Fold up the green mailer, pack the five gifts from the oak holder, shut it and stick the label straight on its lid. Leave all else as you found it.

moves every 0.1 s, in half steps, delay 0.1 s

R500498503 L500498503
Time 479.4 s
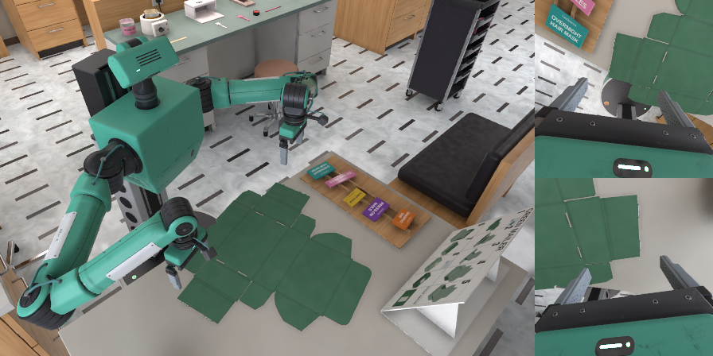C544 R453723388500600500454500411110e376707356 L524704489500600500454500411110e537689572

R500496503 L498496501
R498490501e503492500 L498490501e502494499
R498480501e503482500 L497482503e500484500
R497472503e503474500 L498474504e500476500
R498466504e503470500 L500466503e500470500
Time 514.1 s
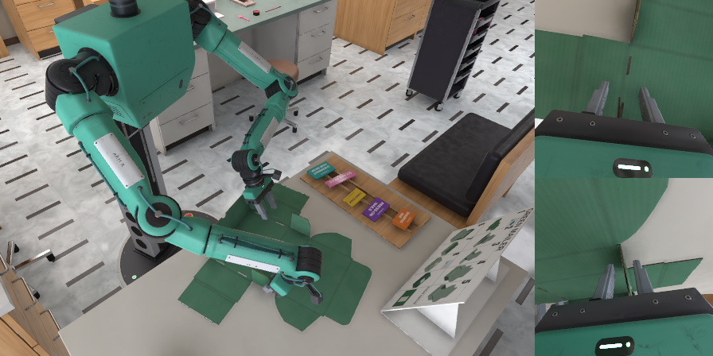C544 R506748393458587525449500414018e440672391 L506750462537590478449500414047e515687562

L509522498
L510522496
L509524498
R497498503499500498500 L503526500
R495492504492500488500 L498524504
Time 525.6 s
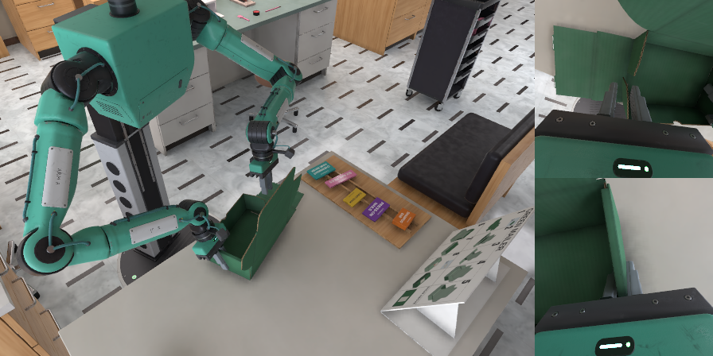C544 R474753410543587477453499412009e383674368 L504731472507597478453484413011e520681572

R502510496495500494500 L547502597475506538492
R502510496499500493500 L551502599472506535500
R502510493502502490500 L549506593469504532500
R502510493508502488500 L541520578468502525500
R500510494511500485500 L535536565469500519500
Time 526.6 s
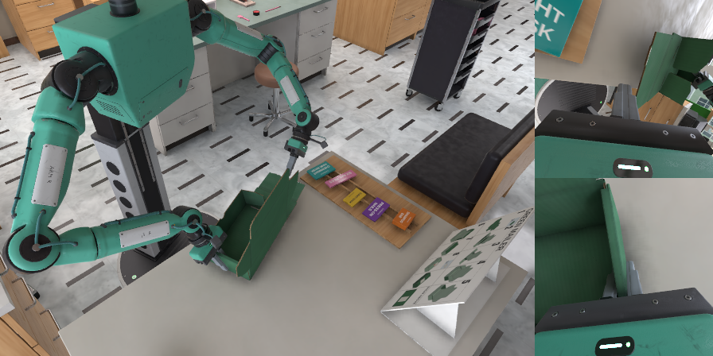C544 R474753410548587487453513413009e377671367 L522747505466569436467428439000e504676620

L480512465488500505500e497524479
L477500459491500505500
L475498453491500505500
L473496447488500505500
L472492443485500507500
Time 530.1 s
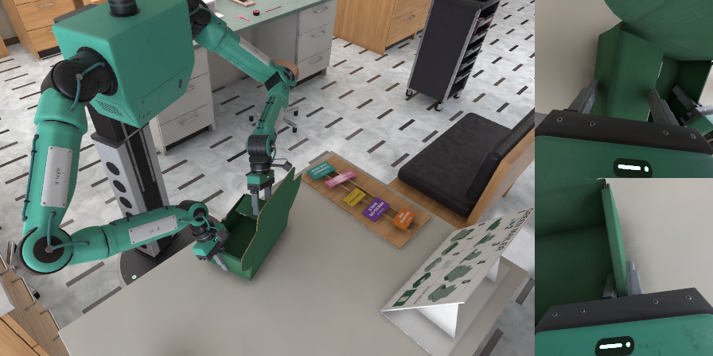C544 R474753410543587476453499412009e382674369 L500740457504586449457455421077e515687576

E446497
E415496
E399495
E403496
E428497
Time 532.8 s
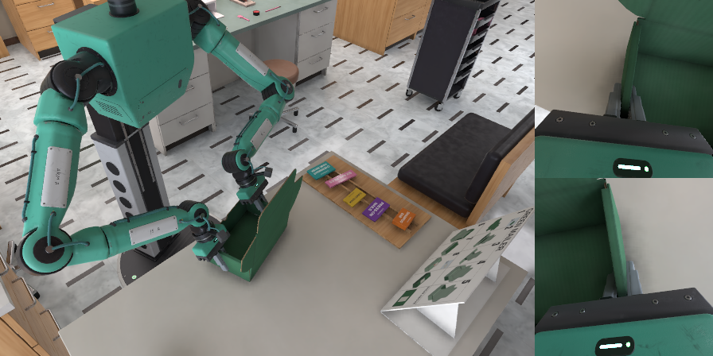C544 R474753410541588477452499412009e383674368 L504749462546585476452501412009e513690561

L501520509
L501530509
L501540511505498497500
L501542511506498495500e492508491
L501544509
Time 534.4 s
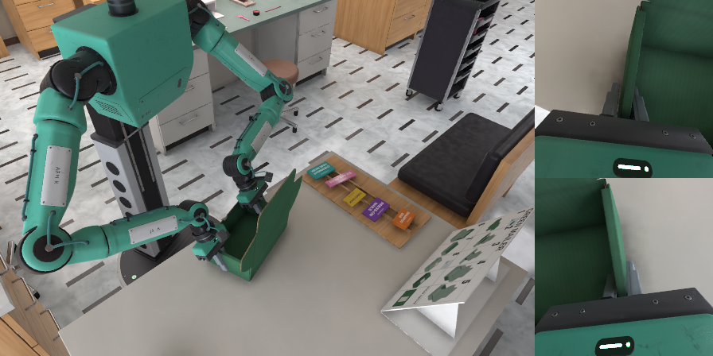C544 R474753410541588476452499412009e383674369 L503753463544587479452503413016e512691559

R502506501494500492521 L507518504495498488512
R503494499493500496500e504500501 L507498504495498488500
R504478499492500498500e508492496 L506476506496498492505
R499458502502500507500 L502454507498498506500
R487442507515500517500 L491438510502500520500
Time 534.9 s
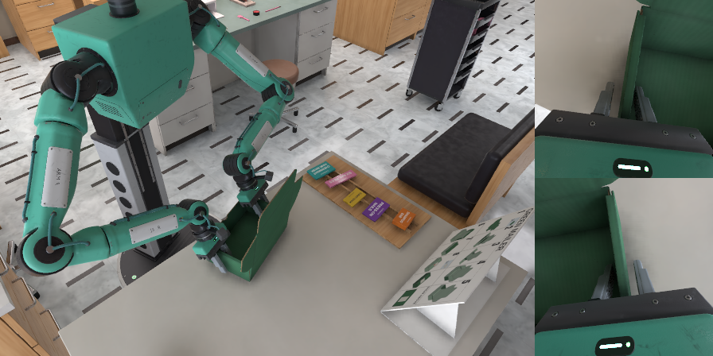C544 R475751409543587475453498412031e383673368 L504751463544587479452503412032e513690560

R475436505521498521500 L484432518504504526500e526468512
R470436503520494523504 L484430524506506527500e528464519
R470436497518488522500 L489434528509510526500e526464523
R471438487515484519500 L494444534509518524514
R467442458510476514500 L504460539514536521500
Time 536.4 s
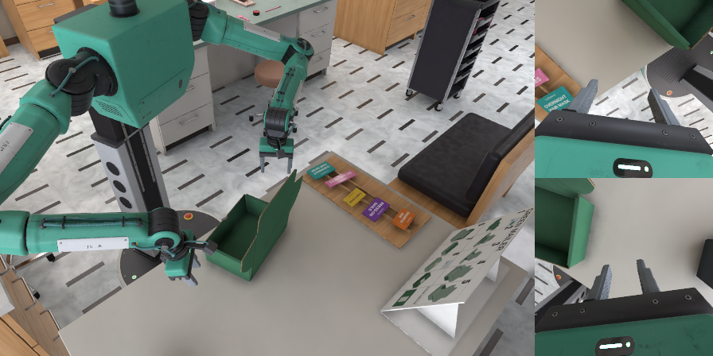C544 R458716379517598509501509400040e359639359 L513726491500600500401500512080e530660582

R514490450500486500500 L598516567500564500500
R509496471 L607518565500562500500
R503498490 L610518562500560500500
R500498500498500499500 L602518555500552500500
L592518548499544497500e500484515
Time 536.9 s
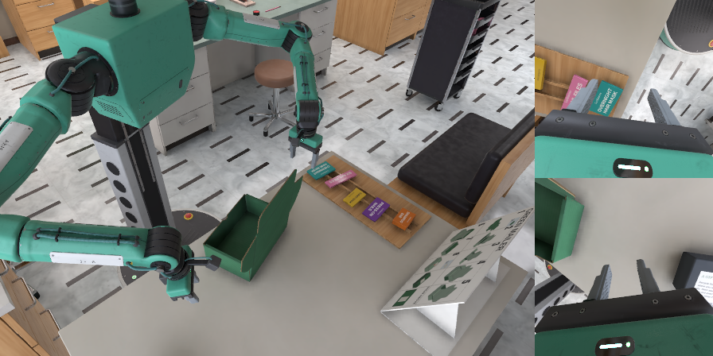C544 R460714368516598512511510401040e360639358 L539730508499600500424499565080e528652598

R497498501 L570518537499532497500
L550516528501520498500
L525514520500510500500
L510510516
hold
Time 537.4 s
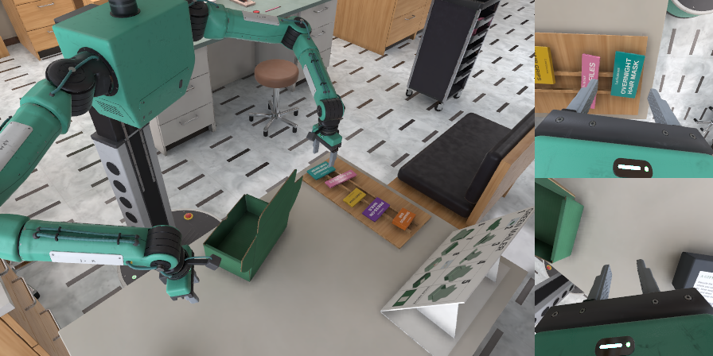C544 R460714368516598511511509401040e360639358 L556735518499600500443500582080e528650601

hold
hold
L496532505501500498495
L494564511
L494572511500500500500
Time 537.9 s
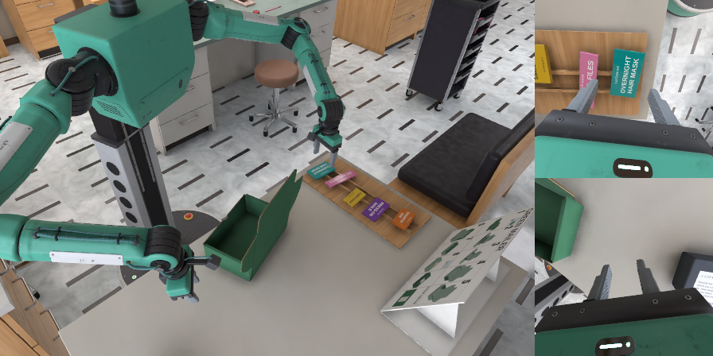C544 R460714368516598511511509401040e360639358 L556738519500600500444500583075e527651602

L499556504
L497538501
L499520502500500500474
L500506500
hold
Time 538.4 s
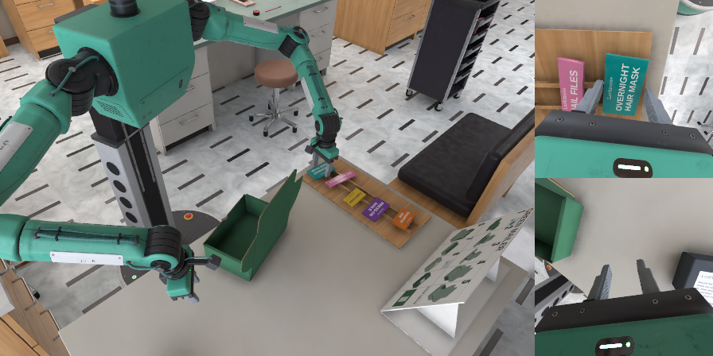C544 R460714368516598511511509401040e360639358 L556752520499600500444500583058e526658599

L497502501
L497498501
L497484501
L495462496500498500500
L470422469500490500500e512470495
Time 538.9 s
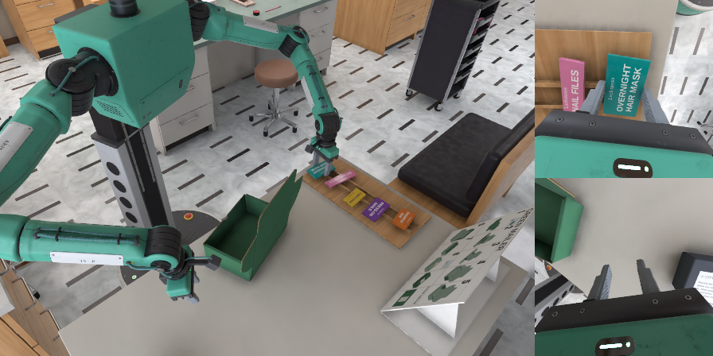C544 R460714368516598511511509401040e360639358 L556750520499600500444500583057e526657599

L437396440500478500500e517466485
L406410426500458500500e515484471
L386442429500436500500e508514461
L375462431500418500500e502538453
L374472435499406502500e499546443
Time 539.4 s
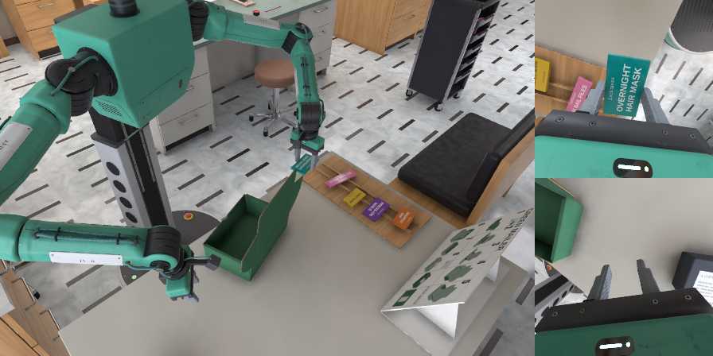C544 R460714367516598511511509401040e360639358 L534730503501600500416501555057e529653595

L384480430499406502500
L393486420499410502500
L409492409500418500500
L427494399500432500500
L440496397500442500500e484536384
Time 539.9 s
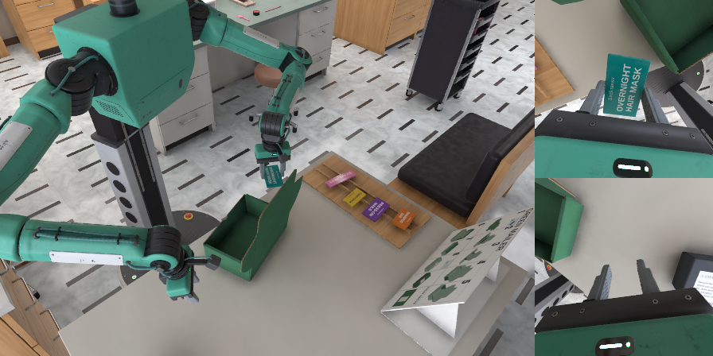C544 R460714367516598511511509401040e360639358 L506726481500600500403500477057e528667574

L444500398498446499500e477532386
L446502397498446499500e468532389
L450504398498450499500e461528391
L453506395498452499500e455522391
L458506394498456499500e450518394
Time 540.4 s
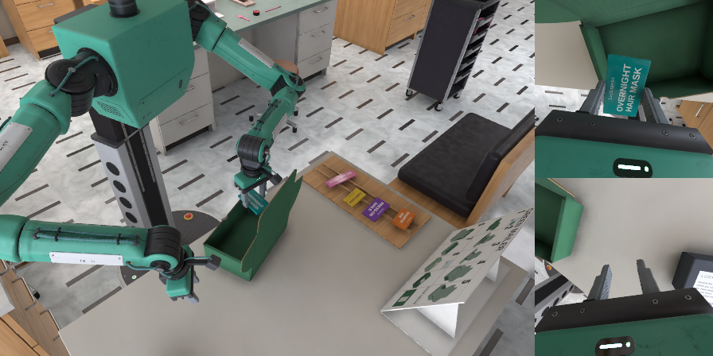C544 R460714367516598511511509401040e360639358 L492727452500600500426501433057e521676544

L464508394498460499500e446510397
L472512397498464499500e443504400
L483508428498476499500e458500432
L493502470e482498471
hold
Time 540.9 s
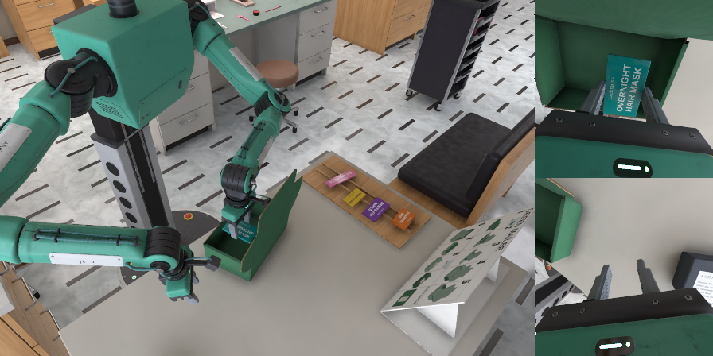C544 R460714367516598511511509401040e360639358 L484729427500600501450501414057e507678518

hold
hold
L499500502500498500500
L498510499
L497542497
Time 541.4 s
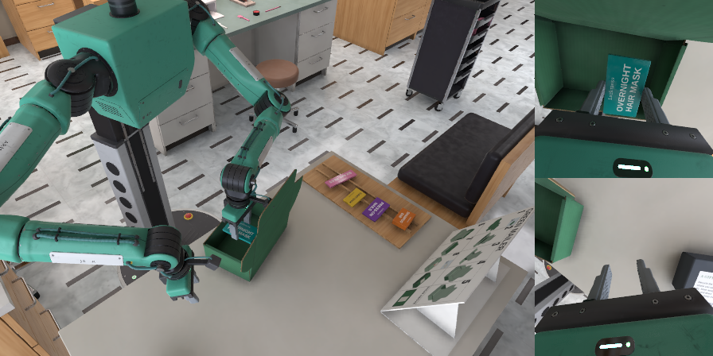C544 R460714367516598511511509401040e360639358 L484730427500600500450500413057e507678518

L497572497500498500500
L499582497
L501574498498498499500
L500566500e480518496
L499552504e487512496
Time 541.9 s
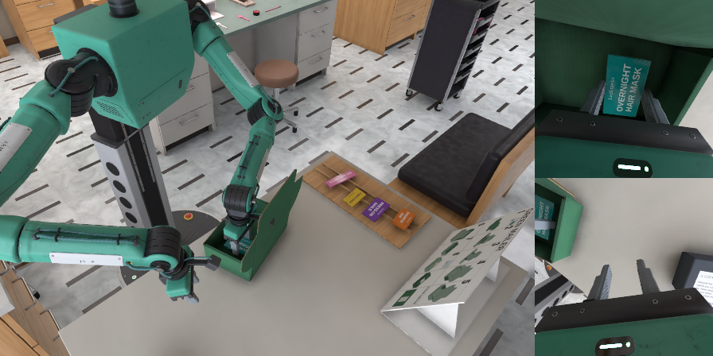C544 R460714367516598511511509401040e360639358 L484749426500600500452500412057e501684517

L499534504
L499516502500500500515
L499504502500500500514
hold
hold
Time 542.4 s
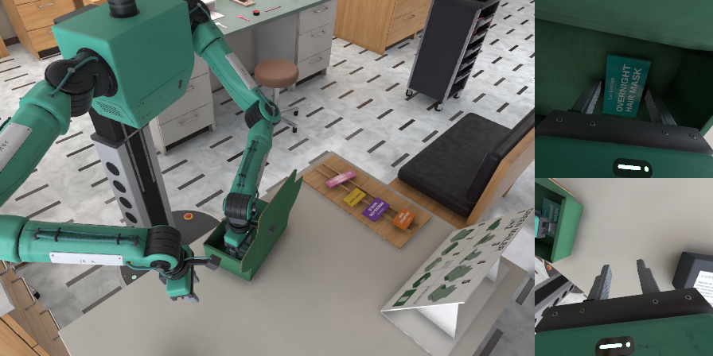C544 R460714367516598511511509401040e360639358 L484755426500600500452500412071e499686517

L499492502
L499472502
L499450504
L500428506500502500500
L501414509500504500500
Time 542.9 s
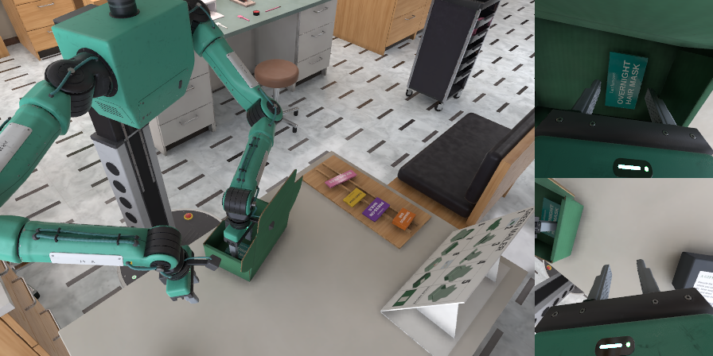C544 R460714367516598511511509401040e360639358 L484748426500600500452500412071e500685517

L503414511500504500500e529468503
L507430525500510500500e532472512
L519450554500522500500e542480540
L533468588500538500496e554484574
L550478627500560500500e569480614
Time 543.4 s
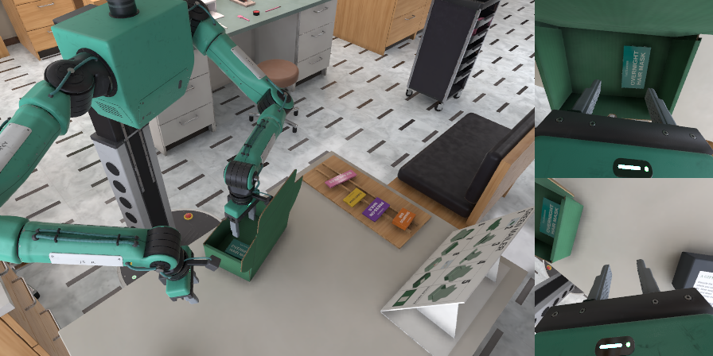C544 R460714367516598511511509401040e360639358 L487730434501600500440500420071e510679523

L563482658502576501500e573470647
L572486676502586501500e569456668
L571490673502588501500
L563490652502580501500
L555494618502568501500
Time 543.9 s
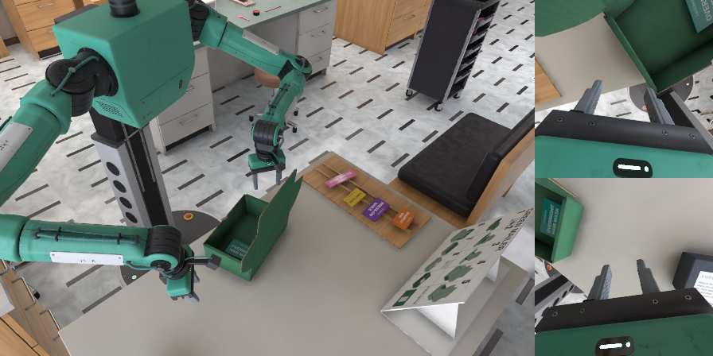C544 R460714368516598511511509401040e360639358 L505726477501600499402501480067e527669563

L563498581502560501500
L575506547502552501500
L602510522502550501500
L622512505502552501500
L638512489500552500500e514474477
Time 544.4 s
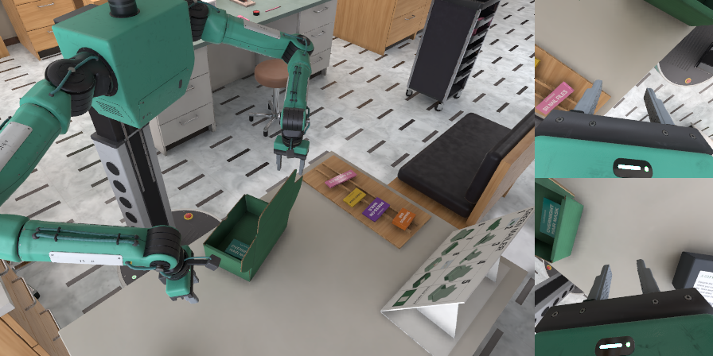C544 R460714367516598511511509401040e360639358 L527727492500600500405500532067e530659584

L648514477498550499500e514478456
L648512471498546499500
L643514472499542497500
L628514473499536497500
L605514479499530497500
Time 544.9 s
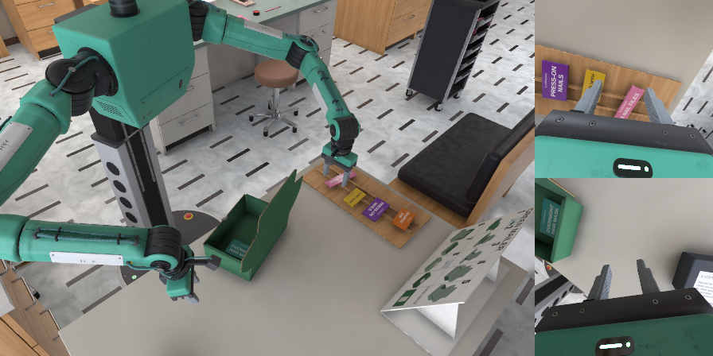C544 R460714367516598511511509401040e360639358 L566732485499600500428499569067e533655572

L579512487499522497500
L551512497501512496500
L525510506
L510510509499502497500
hold
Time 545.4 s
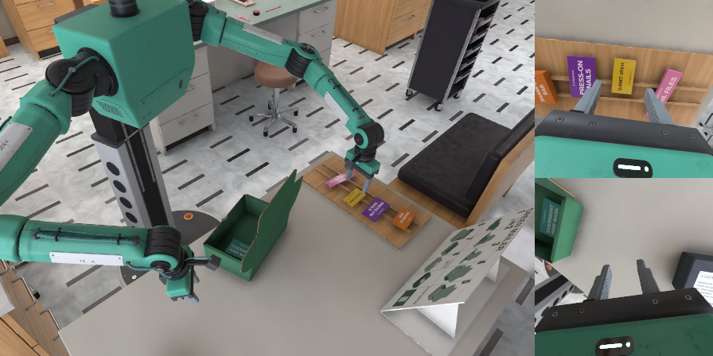C544 R460714367516598511511509401040e360639358 L582735483499600500438499579067e532656558

hold
hold
L496512499511494487495
L494528498520490475500e498498466
Re507498498 L494538500520494475500
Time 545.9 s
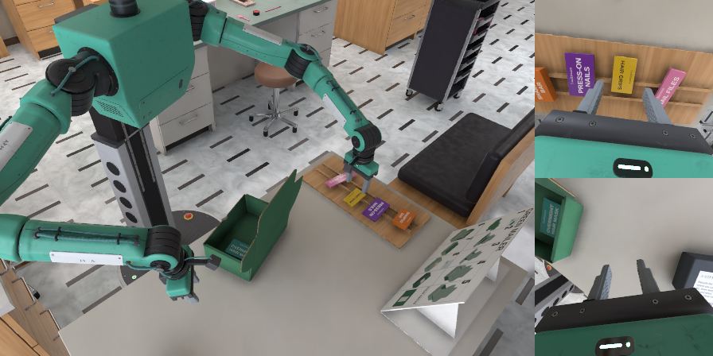C544 R460714368516598511511509401040e360639358 L582738483506600505436500577062e532656558

L499540504516498482500
L501548509
L503550509
L505538510
L503520505500502500474
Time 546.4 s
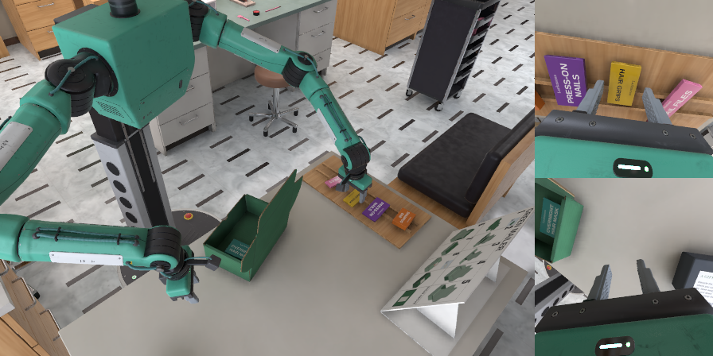C544 R460714367516598511511509401040e360638358 L582750484516598515435499576062e530660551

L501506503
hold
hold
L497496503
L496482501
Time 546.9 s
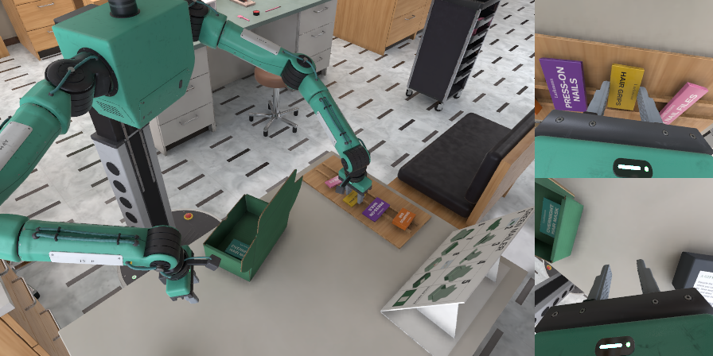C544 R460714367516598511511509401040e360638358 L583752484516598515435499576044e529662550

L489460494497498501490
L454424481482488517500
L413398470469478532500e517472566
L381412484476466524500e512480575
L360446504491454510500e504494568
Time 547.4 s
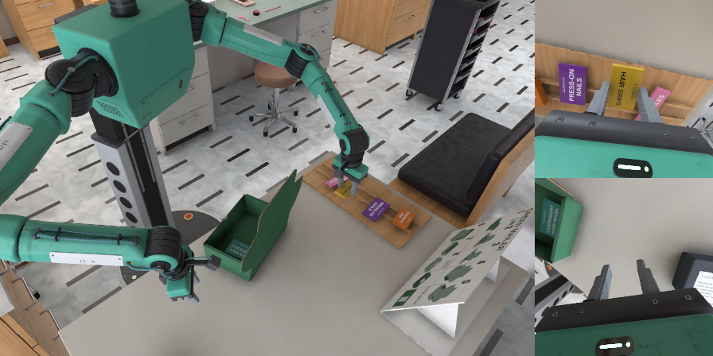C544 R460714367516598511511509401040e360638358 L570735479503600502427501568044e532657560

L335466525497442503500e497506570
L322474538499432504500e492512567
L323480543501426504500e486526552
L336484534501426503500e485532529
L367490510501430503500
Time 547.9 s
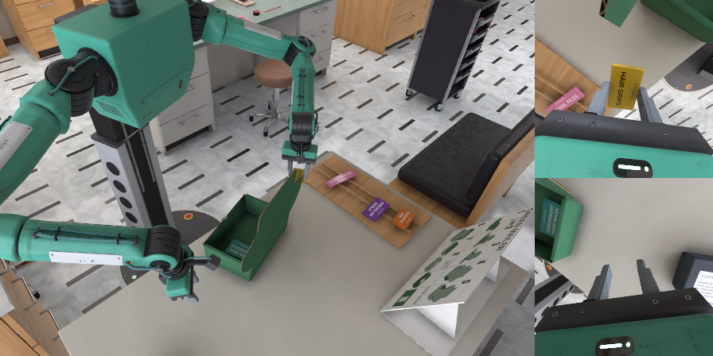C544 R460714368516598511511509401040e360638358 L526727487501600499401501516044e531658578

L395494486499436502500
L427496458499444502500
L448498438500448500500
L456500421500452500500
L456502415500454500500
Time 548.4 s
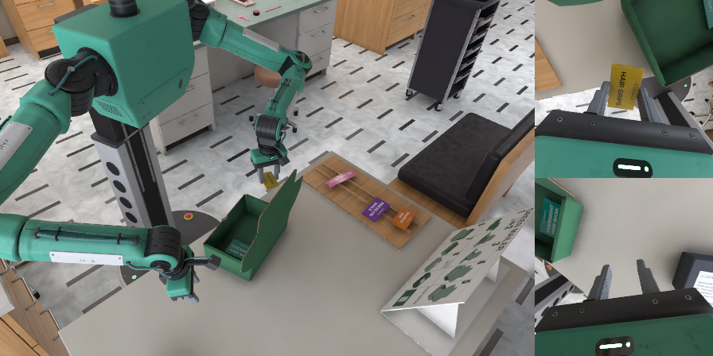C544 R460714367516598511511509401040e360638358 L504726477500600500408500461044e528668569

L452502405500454500500e476526396
L449502396498454499500e468522387
L449504388498456499500e457522384
L449510381498458499500e447520381
L450512371498458499500e437514373
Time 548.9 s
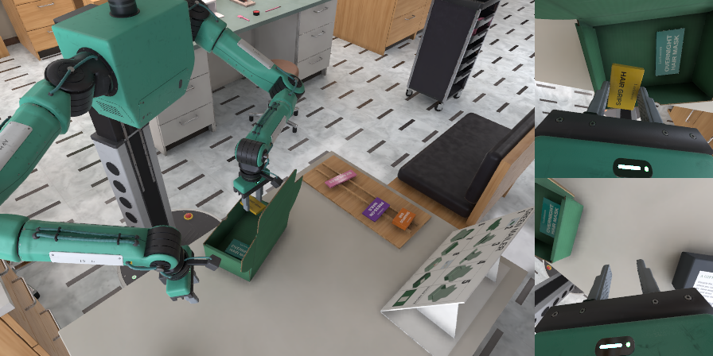C544 R460714367516598511511509401040e360638358 L491727448500600501432500427044e520675540

L456512375498462499500e433506380
L473506425498478499500
L491502476
L501498503
hold
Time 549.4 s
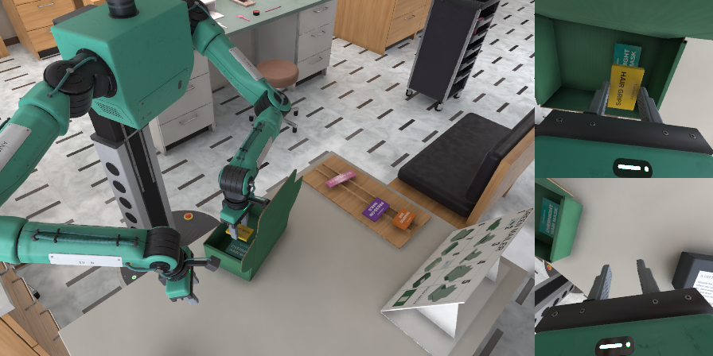C544 R460714367516598511511509401040e360638358 L483730427500600500450500413044e507677517

L499504502
L501530498500498500500
L502558494500496500500
L504568495
L504568499
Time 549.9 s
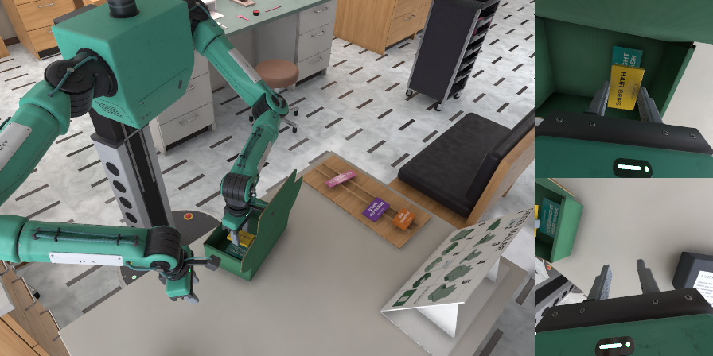C544 R460714367516598511511509401040e360638358 L484738426500600500451500413044e505680517

L503562503
L499554504
L497536501
L497520501498500499514
L499506502498500499512
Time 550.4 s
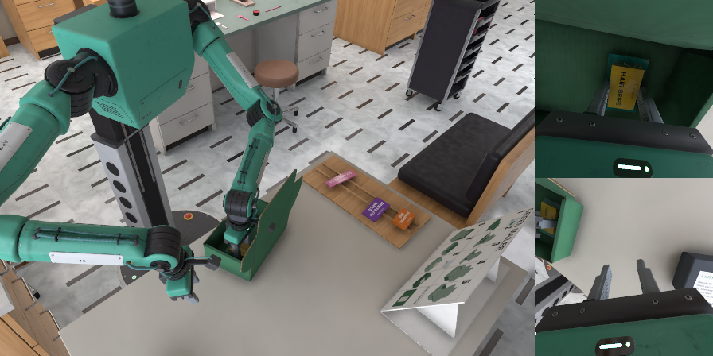C544 R460714367516598511511509401040e360638358 L484753426500600500451500413046e500685517

L501502504
hold
L499494504e504490493
L499476502e508486494
L499454502e512484495
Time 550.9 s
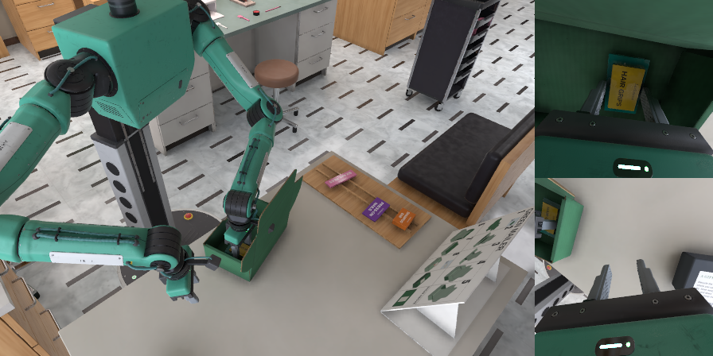C544 R460714367516598511511509401040e360638358 L484753426500600500451500413056e500685517

L498434506
L501422509500502500500
L505424512500504500500
L506432521502508501500
L513452544502520501500
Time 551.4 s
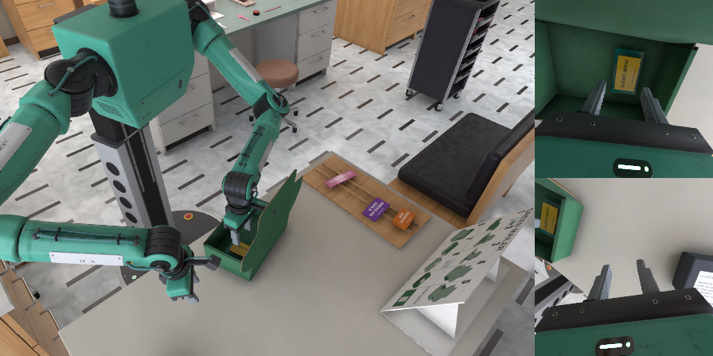C544 R460714367516598511511509401040e360638358 L485735428500600499449500414056e506680519

L527468574500536500500e550480560
L546478615500558500500e569474601
L559482651500578500500e574468637
L567486672502588501500e568462662
L571488675502592501500e555450671
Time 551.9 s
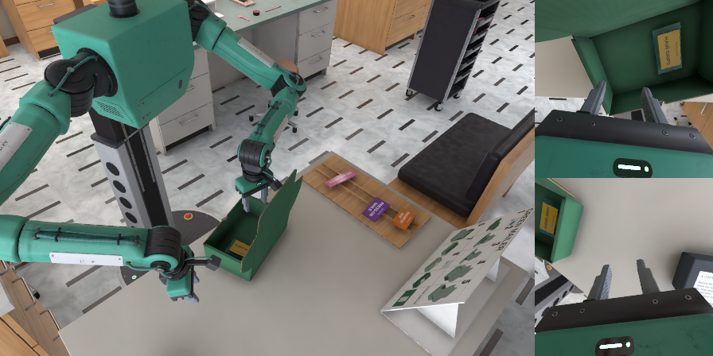C544 R460714368516598511511509401040e361638358 L496727455501600499414500449056e521673541

L566492663502586501500e539446663
L560494641502574501500e521448641
L566500609502564501500e509454612
L577502583502556501500e502458587
L591506562502552501500e501462563
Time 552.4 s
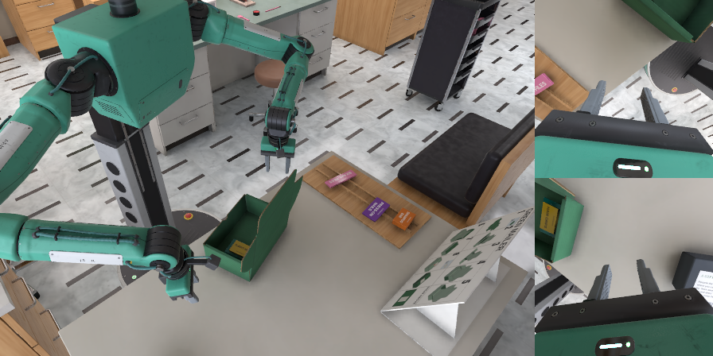C544 R460714368516598511511509401040e360638358 L514726492500600499402500517056e530660581

L610510551500554500500
L622512538500554500500
L627512530500552500500
L627514521500548500500
L625516516499546497500
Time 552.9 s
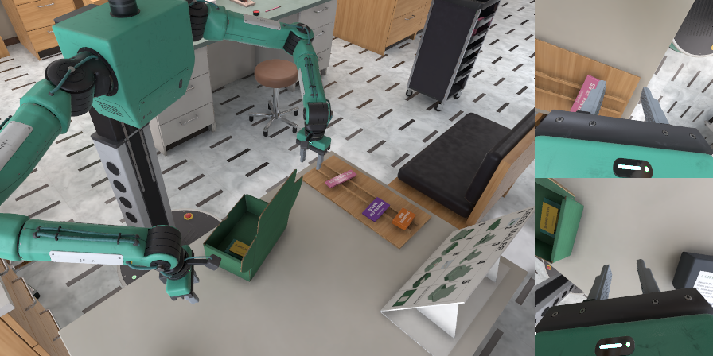C544 R460714368516598511511509401040e360638358 L546729503499600500421499562056e530652593

L613516513499540497500
L598514510501534498500
L572512510501524498500e508498469
L547512511499514497500
L524510512499508497500
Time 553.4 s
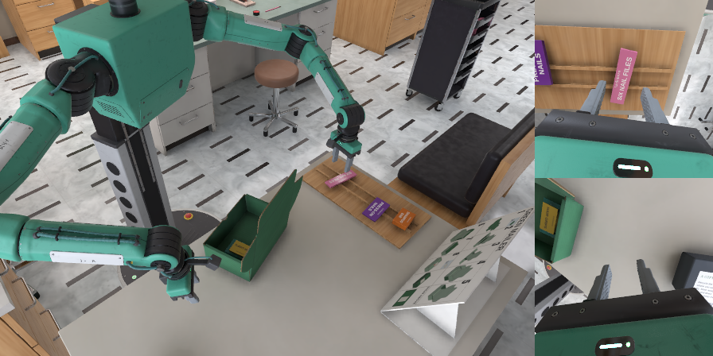C544 R460714367516598511511509401040e360638358 L572734506499600500444499583056e532651586

L507510511
L502506507
hold
hold
hold
L494532505500502500495
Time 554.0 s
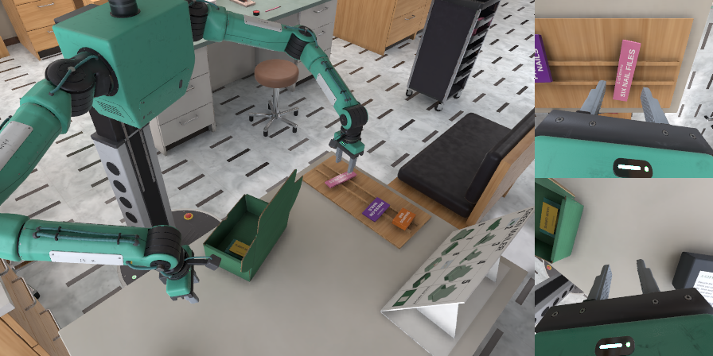C544 R460714368516598511511509401040e360638358 L574735507500600500446500584056e532652586

L492564506500504500500
L494574505
L499556502
L499538502
L497520501500500500474
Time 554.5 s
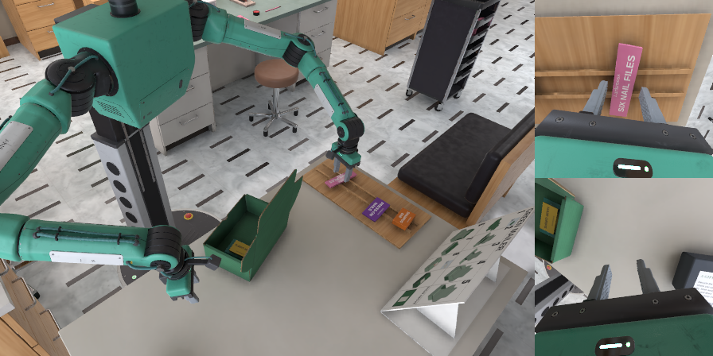C544 R460714367516598511511509401040e360638358 L574749508500600500447500585051e530659583

hold
hold
hold
L499498502
L499482502
L492460498500498500500e506478506
